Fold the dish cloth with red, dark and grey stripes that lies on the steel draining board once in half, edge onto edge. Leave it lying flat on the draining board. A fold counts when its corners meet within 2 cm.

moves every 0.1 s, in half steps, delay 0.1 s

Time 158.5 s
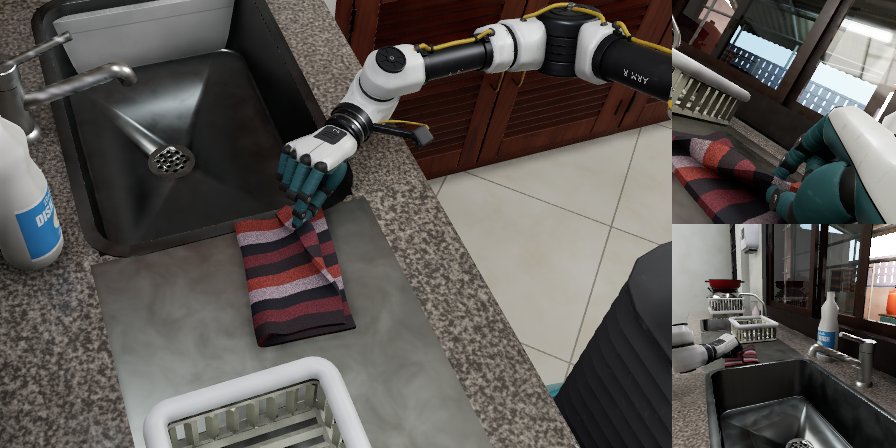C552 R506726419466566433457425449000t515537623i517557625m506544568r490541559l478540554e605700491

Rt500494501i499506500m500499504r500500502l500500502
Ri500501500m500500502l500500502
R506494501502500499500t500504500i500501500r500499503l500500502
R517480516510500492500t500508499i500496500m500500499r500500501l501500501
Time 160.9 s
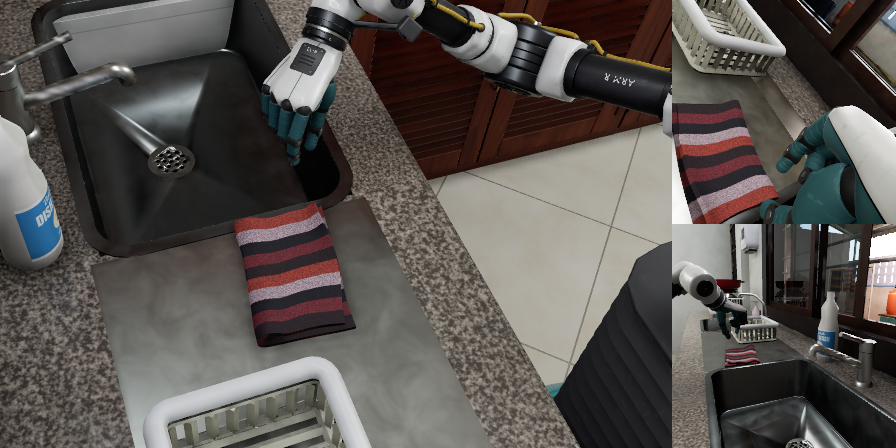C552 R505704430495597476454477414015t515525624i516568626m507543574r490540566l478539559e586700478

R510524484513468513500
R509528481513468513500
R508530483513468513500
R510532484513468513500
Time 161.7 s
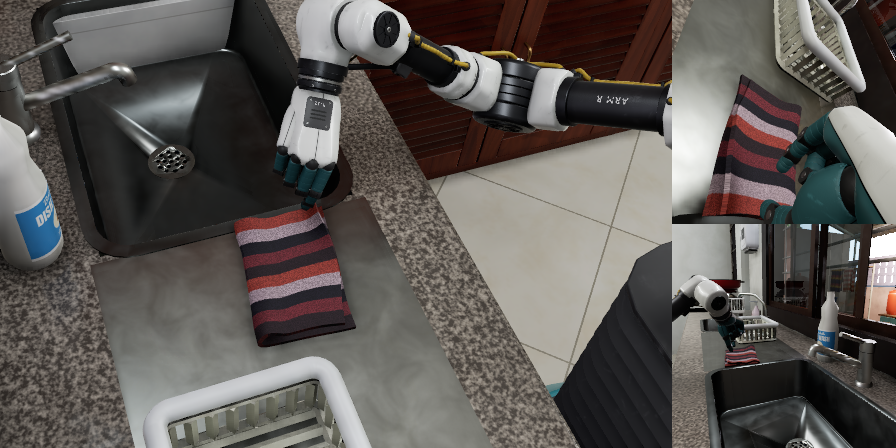C552 R508718424482598489502489401015t515525624i516568626m507543574r490540566l478539559e582708467

R515546489511472513500
R514538495506484508500
R511528498503494503500
R510520502
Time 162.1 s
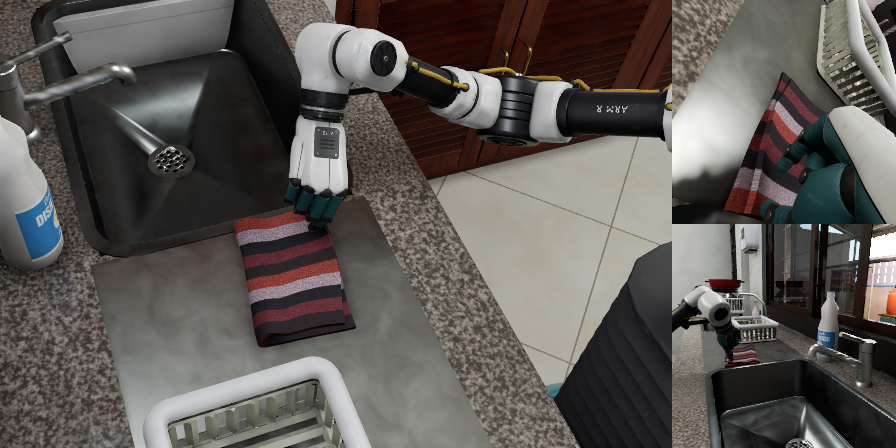C552 R510728423477597492519496402015t515525624i516568626m507543574r490540566l478539559e584713465

R510514500
R508508500
R504504499
R502502500
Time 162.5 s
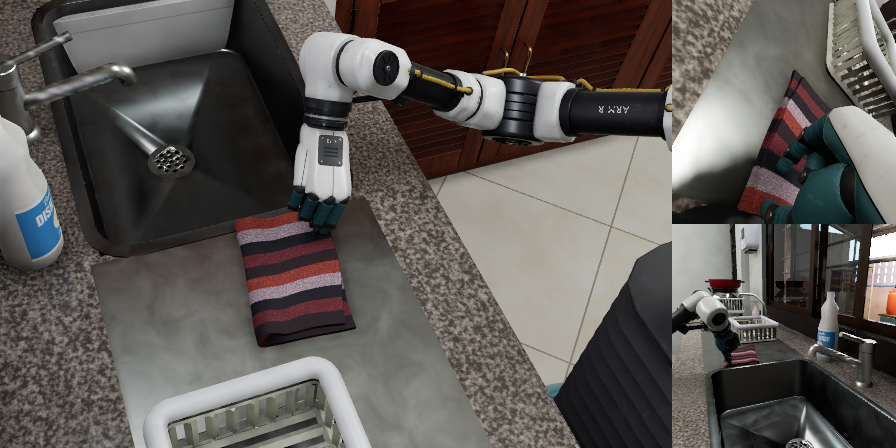C552 R511731423476597492519497402015t515525624i515568626m507543574r490540566l478539559e586715466

hold
Ri499501499
hold
R502494499
R501462502500502500500
R501424506500506500500t501499501
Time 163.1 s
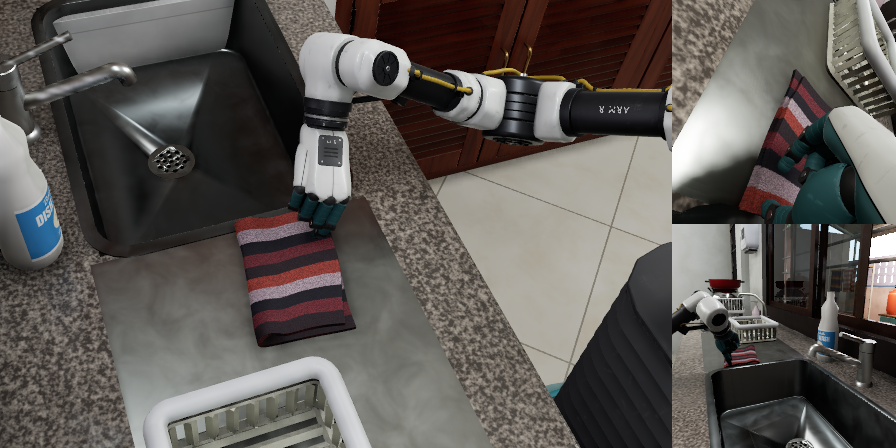C552 R511731423477597492519497402016t514526624i515569625m507543574r490540566l478539559e586714466

R495404519500518500500
R492408533500528500500
R487412544500534500500t500501500i500500501
R485416546500534500500
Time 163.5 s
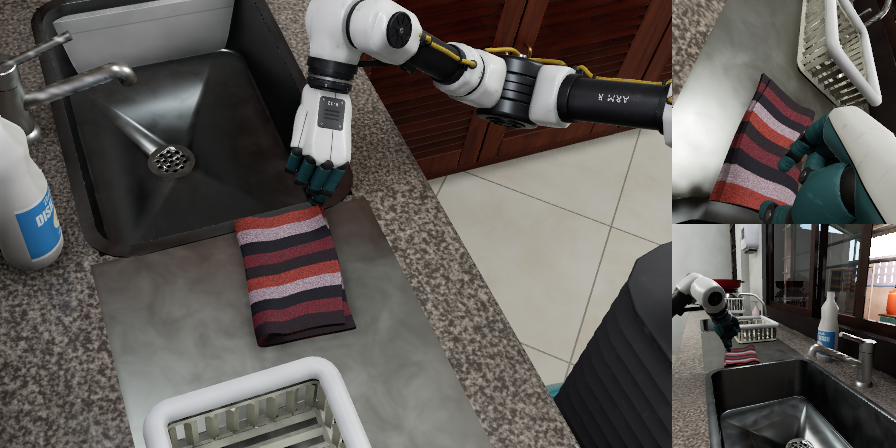C552 R510714428476597495507497400017t515525625i515569625m507543574r490540566l478539559e583707470

R486430540500530500500
R490448533500522500500
R496470518500512500500
hold
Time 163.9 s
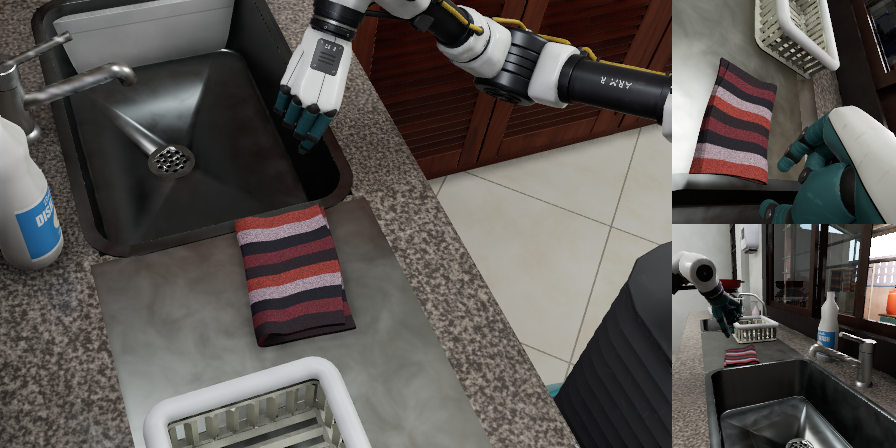C552 R506700437476597500486496401016t515525625i515569626m507543574r490540566l478539559e582699474

hold
R502496499
hold
hold
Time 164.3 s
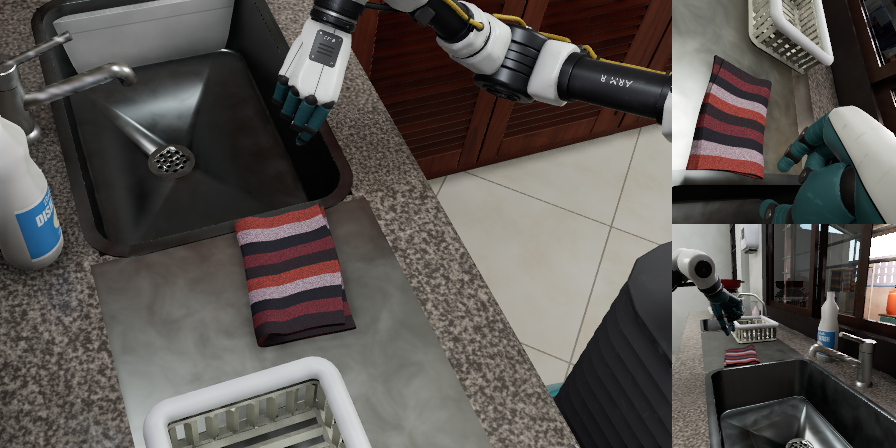C552 R506699438476597500484496401016t515525625i515569626m507543574r490540566l478539559e582698474

hold
hold
hold
hold
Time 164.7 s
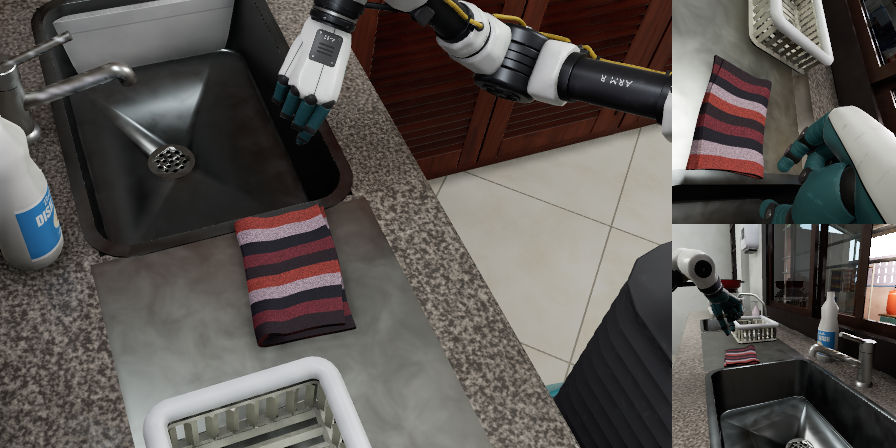C552 R506699438476597500484496401016t515525625i515569626m507543574r490540566l478539559e582698474

done
